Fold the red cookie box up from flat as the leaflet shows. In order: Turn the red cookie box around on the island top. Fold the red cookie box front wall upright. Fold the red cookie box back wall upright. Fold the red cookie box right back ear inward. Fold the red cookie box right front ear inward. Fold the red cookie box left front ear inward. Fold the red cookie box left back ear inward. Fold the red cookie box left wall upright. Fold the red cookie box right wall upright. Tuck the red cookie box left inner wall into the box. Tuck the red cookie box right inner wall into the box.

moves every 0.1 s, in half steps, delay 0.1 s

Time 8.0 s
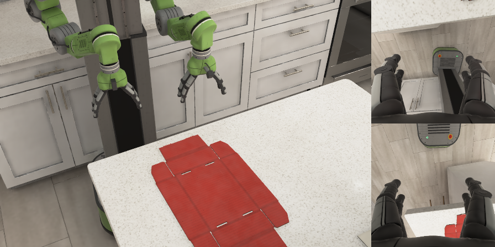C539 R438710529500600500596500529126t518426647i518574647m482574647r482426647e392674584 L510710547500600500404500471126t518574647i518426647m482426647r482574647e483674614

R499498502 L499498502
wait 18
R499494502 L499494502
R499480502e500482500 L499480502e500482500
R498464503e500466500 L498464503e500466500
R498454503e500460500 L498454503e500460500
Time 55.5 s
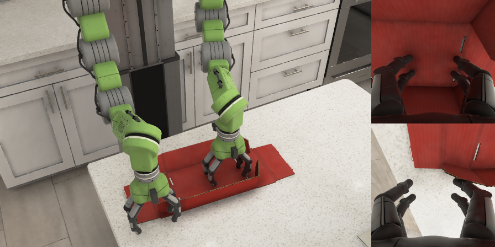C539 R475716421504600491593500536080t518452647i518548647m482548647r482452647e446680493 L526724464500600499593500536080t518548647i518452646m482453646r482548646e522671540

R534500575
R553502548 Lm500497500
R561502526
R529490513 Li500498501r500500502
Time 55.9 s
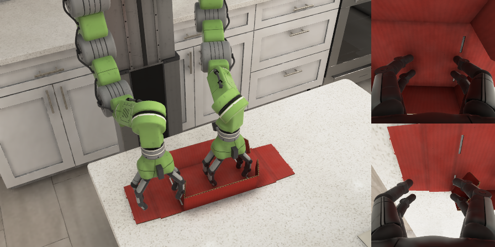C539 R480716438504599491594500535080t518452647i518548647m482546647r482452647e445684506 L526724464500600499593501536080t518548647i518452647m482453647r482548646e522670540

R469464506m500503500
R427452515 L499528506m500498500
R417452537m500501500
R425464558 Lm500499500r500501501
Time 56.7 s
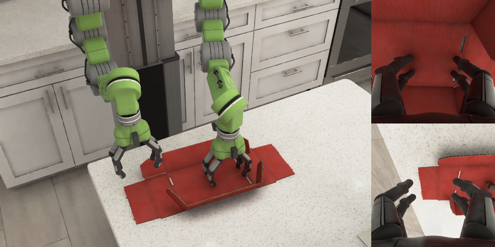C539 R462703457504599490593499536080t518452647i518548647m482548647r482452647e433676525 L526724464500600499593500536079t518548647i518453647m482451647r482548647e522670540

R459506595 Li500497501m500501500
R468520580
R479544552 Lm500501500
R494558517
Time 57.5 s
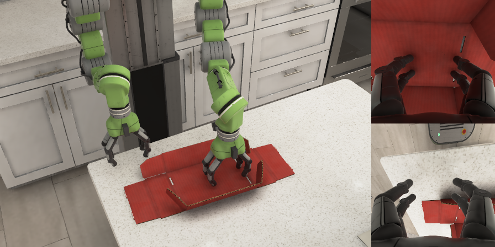C539 R454716476503600491593500536080t518452647i518548647m482548647r482452647e425684546 L526724464500600499593500536079t518548647i518453647m482452647r482548647e522670540

R541498431 Lr500501500
R538500447
R538498451 Li500496501
R548498463 Lr500500501
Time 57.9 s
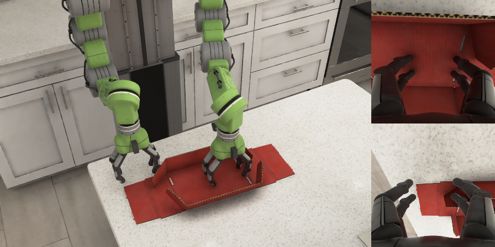C539 R462717460503600492593500536080t518452647i518548647m482548647r482452647e431684530 L526724464500600499593500536079t518548647i518453646m482452646r482548646e522671540

R562498480 Lt501500500
R568498500
R564498518
R531496510t500505498i500494493m500494497r500505497 Lm500500501
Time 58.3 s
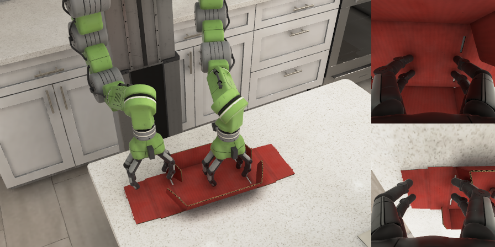C539 R474716456503600492593500536077t518452647i518545647m482548647r482452647e436683522 L526724464500600499593500536079t519548647i518452646m482452646r482548646e522670540

R482488481t500510492i500488487m500489490r500511490
R454486457503500497500t500512489i500487485m500487487r500512487
R447492447505500494500t500512486i500489489m500488487r500512487
R453500443508498493500t500510491i500490495m500489492r500511492
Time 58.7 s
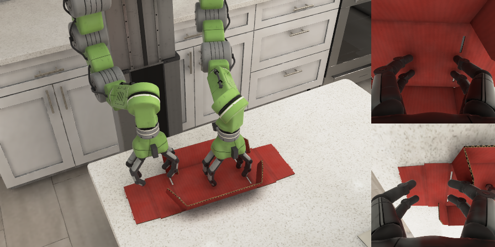C539 R473714453504600493593499536056t518462640i518534636m482537638r482463639e437681520 L526724464500600499593500536080t519548647i518452646m482451647r482548646e522671540

R460504442511498490500i500492498m500489496r500511496
R465514442512498488500i500495500m500497499r500504499 Lt499500500i500496502r500501502
R467526443510496487500t500503499i500497500m500496500r500504500
R476536456509496489500t500505499
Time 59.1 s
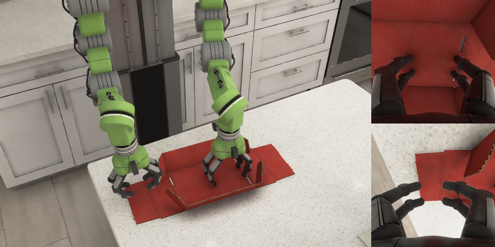C539 R464715441512599501592488537037t518472631i518524630m482525631r482475631e436679510 L526724464500600499593500536080t519548647i518452646m482452647r482548646e522671540

R488542479509498491500t500501499i500494498m500492498r500508498 Lm500501500
R498536495505500494500t500502500i500499500m500499500r500501500 Li500495501
Rt500501500i500498499m500497499r500503499
R503502499t500503501i500502501m500502501r500498501 Lr500500501
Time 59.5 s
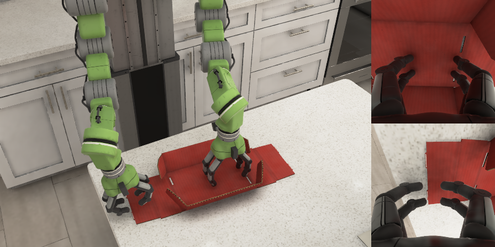C539 R460723436520598508590479537030t518474630i518521630m482521630r482479630e435680504 L526724464500600499593500536079t518548647i518453647m482452647r482548647e522670540

Rt500502500 Lm500499500
Ri500502501
Rr500499500
Li500495500
R503502499
Li500494500m500500499
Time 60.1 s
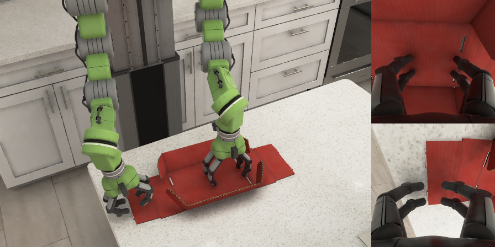C539 R460723436520598507590479537030t518477630i518523631m482522631r482477631e435680504 L526724464500600499593500536080t518548647i518452647m482452647r482548647e522670540

hold
hold
R505514498 Lr500501501
R507528499502498501500
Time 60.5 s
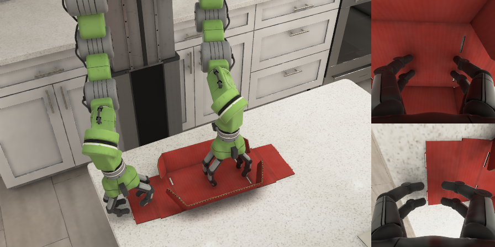C539 R461723436520598507590479537030t518477630i518523631m482523631r482477631e435680504 L526724464500600499593500536080t518548647i518452646m482452646r482548647e522670540

R506524501505494502500 Li500495501
R504514500507488503500
R505506502507488503500 Lr500501501
R509502504504488502500
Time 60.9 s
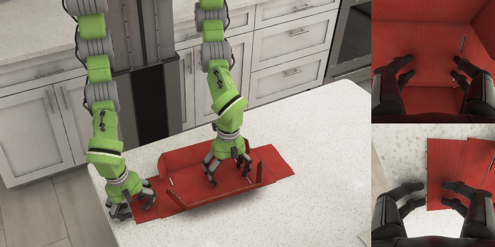C539 R461727436517598512588479542030t518477630i518523631m482523631r482478630e436681502 L526724464500600499593500536080t518548647i518452646m482452646r482548647e522670540

R510504507502488501500 Lr500501500
R512504508500490500500 Lr500501500
R511502505494494495500 Li500494501
R507502503483498488500r500505500
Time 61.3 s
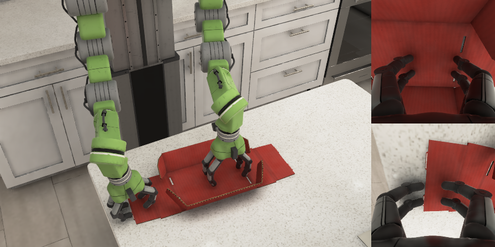C539 R462727437515598514586480547030t518477630i518523631m482523631r482473630e437680502 L526724464500600499593500536079t518548647i518453646m482452646r482549646e522670540

R505500502478500486500r500507500 Lt501500500r500500501
R505498502476500485500r500509499
R505496502476502485500r500510498
R506496501478504486500r500511497 Lm500500501r500500502
